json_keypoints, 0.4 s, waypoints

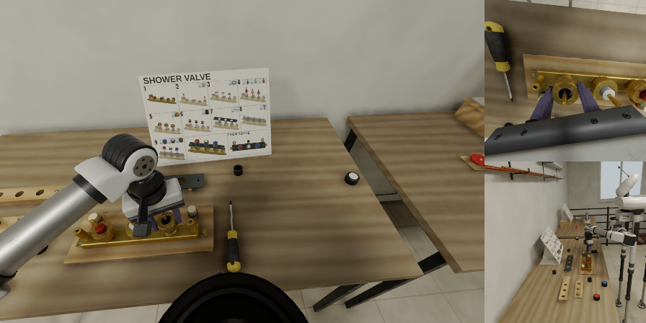R 509 151 90, 0 0 -100, -30 96 0, 45. Base. Head -6 47. Camera 249 -8 563, 68 -7 -73, -10 -100 0
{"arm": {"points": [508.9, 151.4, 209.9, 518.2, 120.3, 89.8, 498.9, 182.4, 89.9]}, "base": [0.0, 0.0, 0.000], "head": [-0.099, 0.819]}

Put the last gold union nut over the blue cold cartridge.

{"arm": {"points": [508.7, 151.6, 201.8, 516.6, 125.5, 81.8, 500.8, 177.1, 81.7]}, "base": [0.1, 1.0, 0.000]}
